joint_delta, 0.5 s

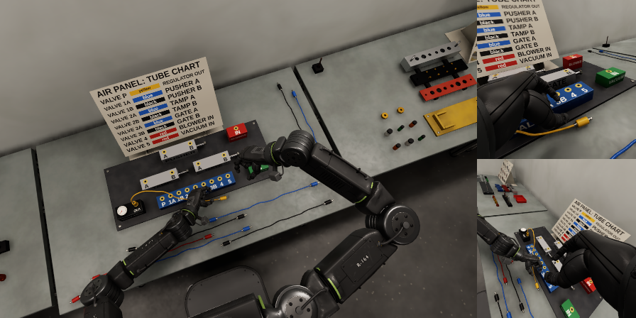R joints 89 78 -74 116 116 -64 10, 432 -223 379, -24 35 -90, 82 58 0, 14, tips 12 21 104, 13 58 105, 6 37 62, -8 34 56, -18 33 50. L joints 38 20 -76 93 3 -37 92, 484 -109 70, 5 -62 -78, -98 13 -17, 15, tips 13 -20 105, 13 -58 105, 5 -37 62, -8 -33 55, -18 -32 50. Torso joints 848. Base. Camera 186 -123 1220, 33 -11 -94, -34 -94 -1

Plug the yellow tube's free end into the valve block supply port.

R500500500500500500500499t500500500i500500500m500500499r500500500l500500500 L483502506500480512506499t500500499i500500500m500500500l501500500 B500500500
